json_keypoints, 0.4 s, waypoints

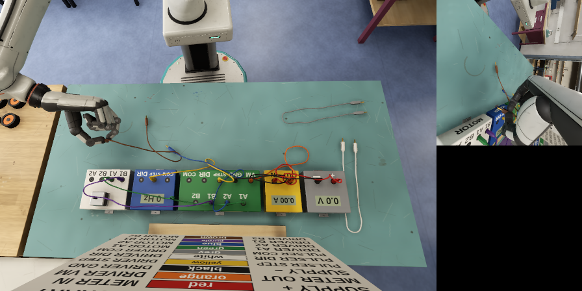R 673 -256 132, 72 26 -64, -50 84 -21, 0, tips 24 54 155, 26 78 157, 9 64 89, -14 61 80, -31 59 72. Base. Camera 933 100 774, -32 -2 -95, 8 100 -5
{"arm": {"points": [587.0, -287.4, 209.1, 678.0, -264.1, 133.8, 668.1, -247.3, 129.6], "thumb": [24.3, 54.0, 154.5], "index": [26.0, 78.0, 157.1], "middle": [9.5, 64.4, 89.0], "ring": [-14.1, 60.8, 79.5], "little": [-31.1, 59.2, 72.2]}, "base": [0.0, 0.0, 0.000]}

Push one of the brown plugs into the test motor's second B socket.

{"arm": {"points": [610.7, -327.9, 179.5, 720.9, -315.3, 132.5, 716.6, -295.8, 132.1], "thumb": [26.2, 65.0, 148.5], "index": [28.0, 67.0, 151.1], "middle": [9.4, 64.4, 89.0], "ring": [-14.2, 61.1, 79.1], "little": [-30.6, 58.6, 73.0]}, "base": [0.0, 0.1, 0.000]}
